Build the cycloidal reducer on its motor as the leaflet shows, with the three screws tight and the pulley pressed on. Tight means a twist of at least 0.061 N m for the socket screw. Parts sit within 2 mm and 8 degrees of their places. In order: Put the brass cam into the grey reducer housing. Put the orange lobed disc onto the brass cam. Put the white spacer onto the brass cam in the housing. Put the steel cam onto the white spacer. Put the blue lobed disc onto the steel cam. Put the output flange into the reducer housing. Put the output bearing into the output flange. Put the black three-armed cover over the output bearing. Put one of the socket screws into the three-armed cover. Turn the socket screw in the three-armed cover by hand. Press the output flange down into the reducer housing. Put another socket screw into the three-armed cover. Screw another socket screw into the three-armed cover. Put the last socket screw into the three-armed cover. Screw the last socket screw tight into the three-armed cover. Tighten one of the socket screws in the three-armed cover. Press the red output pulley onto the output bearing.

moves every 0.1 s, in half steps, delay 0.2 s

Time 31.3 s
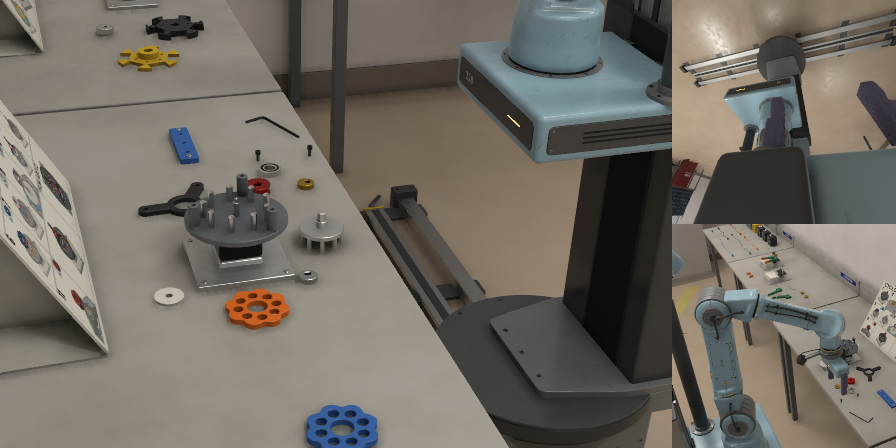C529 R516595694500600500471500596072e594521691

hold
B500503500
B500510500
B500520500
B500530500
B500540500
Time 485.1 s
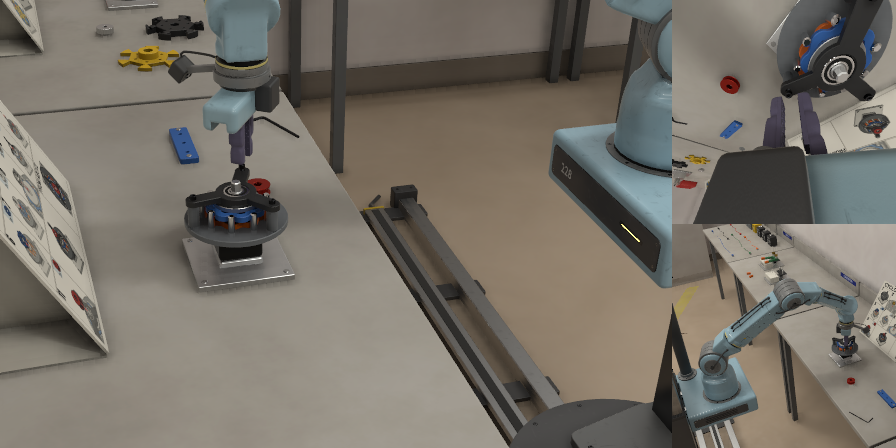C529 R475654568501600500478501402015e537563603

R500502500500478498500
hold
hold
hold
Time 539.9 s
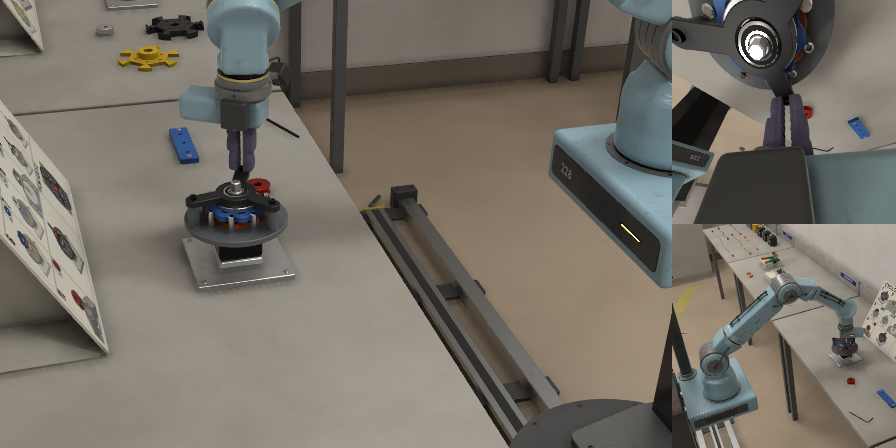C529 R476658567500600499403500525006e539562591

R502502500500508500500
R502502500500510500500
R502502500500510498500
R502502500500510498500
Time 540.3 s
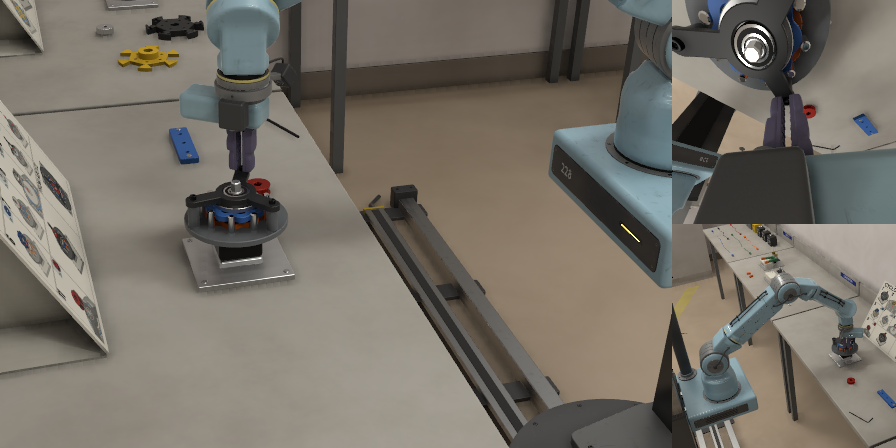C529 R476658567500600499405500530006e540562591

R502502500500510500500
R502502500500510500500
R502502500500508500500
R502502500500508498500
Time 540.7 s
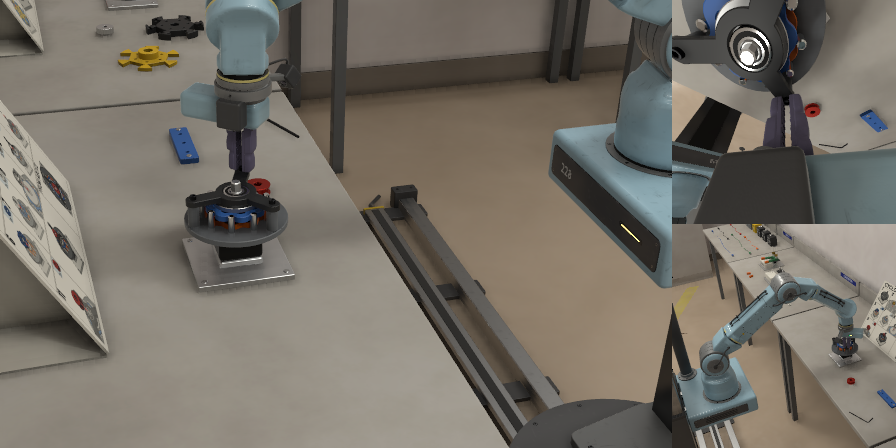C529 R476658567500600499408500538006e540561590

R502502500500510498500
R502502500500510500500
R502502500500510500500
R502502500500510498500
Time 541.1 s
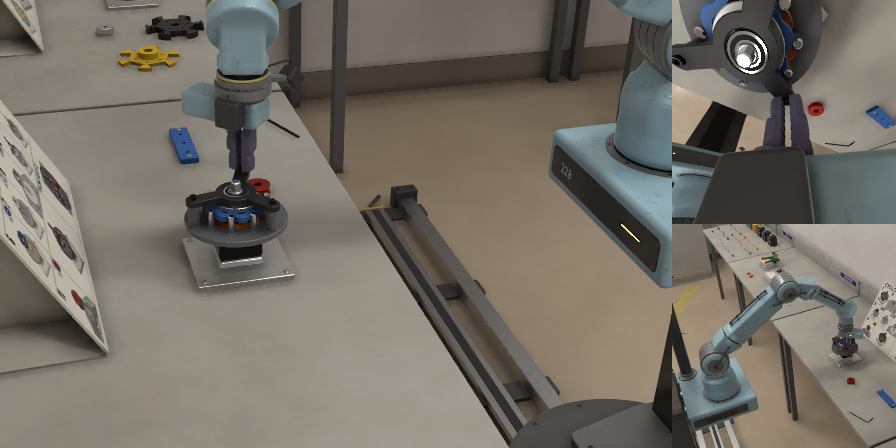C529 R476658567500600499410500544006e540561589

R502502500500510498500
R502502500500510500500
R502502500500510500500
R502502500500510500500
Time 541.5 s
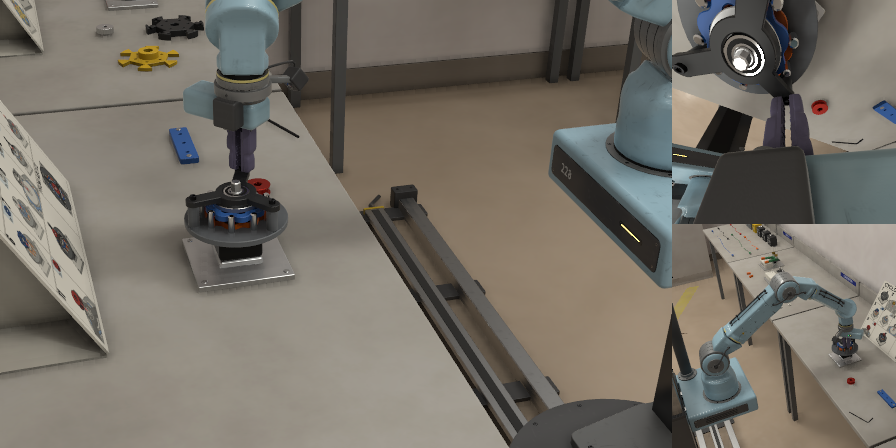C529 R476658566500600499414500551006e540561589

R502502500500510498500
R502502500500510498500
R502502500500510500500
R502502500500508500500
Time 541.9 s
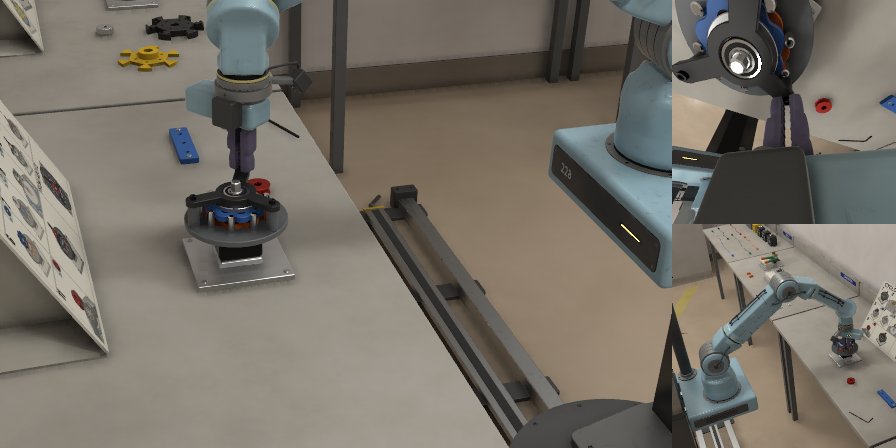C529 R476658566500600499418500557006e540561588

R502502500500508498500
R502502500500510498500
R502502500500510500500
R502502500500510500500
